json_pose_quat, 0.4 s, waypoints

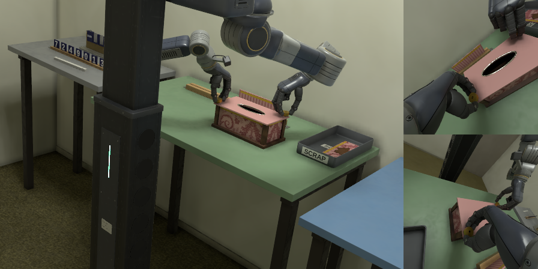R 510 -107 111, 0 0 -100, -80 60 0, 19, tips 16 30 124, 24 64 125, 6 64 125, -10 40 62, -21 39 56. L 405 112 112, 0 0 -100, -100 0 0, 19, tips 15 -29 124, 24 -63 126, 6 -63 125, -10 -40 61, -21 -40 56. Base. Camera -1059 -1070 764, 70 60 -39, 68 -73 10
{"right": {"position": [0.510, -0.107, 0.111], "rotation": [0.000, 0.446, -0.895, -0.001], "gripper": 0.019, "thumb": [0.016, 0.030, 0.124], "index": [0.024, 0.064, 0.125], "middle": [0.006, 0.064, 0.125], "ring": [-0.010, 0.040, 0.062], "little": [-0.021, 0.039, 0.056]}, "left": {"position": [0.405, 0.112, 0.112], "rotation": [0.002, 0.706, -0.708, 0.001], "gripper": 0.019, "thumb": [0.015, -0.029, 0.124], "index": [0.024, -0.063, 0.126], "middle": [0.006, -0.063, 0.125], "ring": [-0.010, -0.040, 0.061], "little": [-0.021, -0.040, 0.056]}, "base": [0.000, 0.000, 0.000]}

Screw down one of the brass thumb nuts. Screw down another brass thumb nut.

{"right": {"rotation": [0.001, 0.281, -0.960, -0.001], "gripper": 0.004, "thumb": [0.015, 0.038, 0.122], "index": [0.023, 0.061, 0.124], "middle": [0.006, 0.057, 0.123], "ring": [-0.010, 0.040, 0.058], "little": [-0.021, 0.039, 0.053]}, "left": {"position": [0.404, 0.112, 0.111], "rotation": [0.003, 0.572, -0.820, 0.000], "gripper": 0.003, "thumb": [0.016, -0.043, 0.120], "index": [0.022, -0.054, 0.123], "middle": [0.006, -0.056, 0.122], "ring": [-0.010, -0.041, 0.058], "little": [-0.021, -0.041, 0.052]}, "base": [0.000, 0.001, 0.000]}
